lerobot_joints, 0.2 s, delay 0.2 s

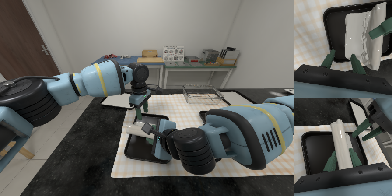R joints 130 31 -106 136 -143 66 35, 457 -14 53, 64 42 -65, 76 -21 62, 39. L joints 127 11 -94 70 104 -89 -60, 566 21 58, -8 -8 -99, -88 48 3, 50. Torso joints 383. Base. Head 0 35. Camera 211 0 403, 82 0 -57, 0 -100 0
{"right_j1.pos": 129.9, "right_j2.pos": 30.7, "right_j3.pos": -106.4, "right_j4.pos": 135.6, "right_j5.pos": -142.6, "right_j6.pos": 66.0, "right_j7.pos": 34.8, "right_grip.pos": 35, "left_j1.pos": 126.8, "left_j2.pos": 10.8, "left_j3.pos": -94.1, "left_j4.pos": 69.9, "left_j5.pos": 104.4, "left_j6.pos": -88.9, "left_j7.pos": -59.7, "left_grip.pos": 45, "t1.pos": 383.0, "forward.pos": 0.0, "left.pos": 0.0, "turn_left.pos": 0.0, "pan.pos": 0.1, "tilt.pos": 35.1}

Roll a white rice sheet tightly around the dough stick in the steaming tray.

{"right_j1.pos": 130.3, "right_j2.pos": 32.8, "right_j3.pos": -106.8, "right_j4.pos": 136.2, "right_j5.pos": -142.4, "right_j6.pos": 63.1, "right_j7.pos": 32.1, "right_grip.pos": 34, "left_j1.pos": 126.0, "left_j2.pos": 6.5, "left_j3.pos": -92.6, "left_j4.pos": 58.7, "left_j5.pos": 112.1, "left_j6.pos": -99.5, "left_j7.pos": -57.7, "left_grip.pos": 45, "t1.pos": 383.0, "forward.pos": 0.0, "left.pos": -0.1, "turn_left.pos": 0.0, "pan.pos": 0.1, "tilt.pos": 35.1}
